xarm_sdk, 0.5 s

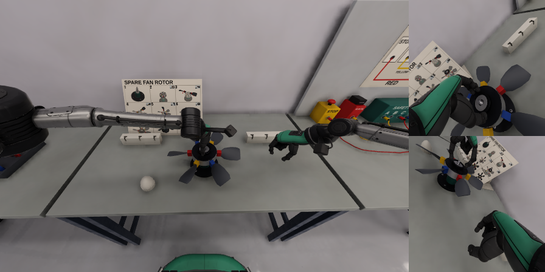R 468 -299 102, -1 0 -100, 70 71 -1, 20, tips 15 23 124, 16 71 126, 6 44 74, -10 40 66, -21 39 60. L 487 0 132, 0 0 -100, -98 18 0, 51, tips 15 -15 125, 23 -80 126, 6 -82 125, -10 -41 59, -21 -40 54. Base. Head 0 39. Camera 118 0 536, 73 0 -69, 0 -100 0
right.set_servo_cartesian([468.4, -299.1, 101.8, -179.7, -0.3, 135.3])
right.set_gripper_position(173)
right.move_thumb(15.1, 22.7, 124.5)
right.move_index(15.6, 70.7, 125.7)
right.move_middle(6.0, 43.8, 74.0)
right.move_ring(-9.6, 40.1, 65.9)
right.move_little(-21.0, 38.8, 59.7)
left.set_servo_cartesian([486.8, 0.1, 131.6, 180.0, -0.2, -100.4])
left.set_gripper_position(454)
left.move_thumb(15.2, -15.1, 124.6)
left.move_index(23.4, -80.4, 126.0)
left.move_middle(6.4, -82.5, 124.8)
left.move_ring(-10.2, -41.1, 59.4)
left.move_little(-21.2, -40.4, 53.6)
base.move(0.0, 0.0, 0.0)
head.move(0.1, 39.0)

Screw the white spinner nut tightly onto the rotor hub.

right.set_servo_cartesian([468.2, -299.0, 101.9, -179.7, -0.2, 135.3])
right.move_thumb(15.3, 22.4, 123.8)
right.move_index(15.5, 70.8, 125.0)
right.move_middle(6.0, 44.0, 73.7)
right.move_ring(-9.6, 40.3, 65.9)
right.move_little(-20.7, 38.7, 59.7)
left.set_servo_cartesian([476.1, 26.6, 160.5, 180.0, -0.1, -99.9])
left.set_gripper_position(659)
left.move_thumb(15.1, -2.2, 123.9)
left.move_index(23.5, -91.4, 125.3)
left.move_middle(6.5, -91.2, 125.0)
left.move_ring(-10.0, -40.2, 65.6)
left.move_little(-21.3, -39.3, 59.1)
base.move(-0.1, 0.1, 0.0)
